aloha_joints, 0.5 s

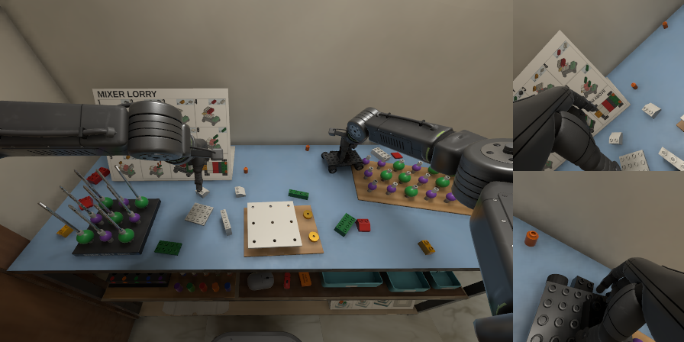R joints 91 36 -111 58 75 -49 51, 690 -317 42, -6 2 -100, 95 -31 -6, 36, tips 11 4 104, 12 68 105, 5 36 63, -8 34 55, -18 33 50. L joints 115 48 -106 131 67 -77 87, 454 127 188, 0 0 -100, -100 0 0, 61, tips 13 11 103, 13 -89 104, 5 -37 62, -8 -33 56, -18 -32 50. Torso joints 631. Base. Head 0 46. Camera 129 1 523, 70 0 -72, 0 -100 0
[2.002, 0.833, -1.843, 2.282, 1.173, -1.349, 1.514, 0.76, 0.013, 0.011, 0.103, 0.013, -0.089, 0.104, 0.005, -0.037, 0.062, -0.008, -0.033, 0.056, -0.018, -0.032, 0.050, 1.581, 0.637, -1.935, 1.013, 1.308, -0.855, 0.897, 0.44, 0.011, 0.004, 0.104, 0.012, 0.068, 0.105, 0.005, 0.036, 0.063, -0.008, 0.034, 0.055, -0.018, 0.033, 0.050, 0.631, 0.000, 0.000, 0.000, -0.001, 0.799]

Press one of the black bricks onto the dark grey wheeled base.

[2.002, 0.831, -1.843, 2.277, 1.175, -1.348, 1.511, 0.75, 0.013, 0.010, 0.103, 0.013, -0.089, 0.104, 0.005, -0.036, 0.063, -0.008, -0.033, 0.056, -0.018, -0.032, 0.050, 1.556, 0.623, -1.904, 0.954, 1.348, -0.758, 0.703, 0.02, 0.020, 0.038, 0.098, 0.012, 0.068, 0.105, 0.005, 0.036, 0.063, -0.008, 0.034, 0.055, -0.018, 0.033, 0.050, 0.630, 0.000, 0.000, 0.000, -0.002, 0.799]
